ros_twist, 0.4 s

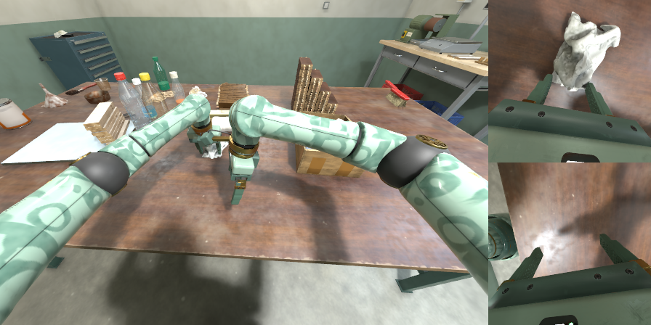R 494 51 890, -4 20 -98, 98 18 0, 110. L 700 170 830, 20 -2 -98, 0 -100 2, 64. Camera 201 5 1257, 72 4 -70, 6 -100 0

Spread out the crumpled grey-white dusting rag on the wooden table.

right_twist: {linear: {x: -0.001, y: 0.000, z: 0.000}, angular: {x: 0.00, y: 0.00, z: 0.00}}
right_gripper: {position: 0.110}
left_twist: {linear: {x: 0.021, y: -0.001, z: -0.058}, angular: {x: 0.00, y: 0.00, z: 0.00}}
left_gripper: {position: 0.064}
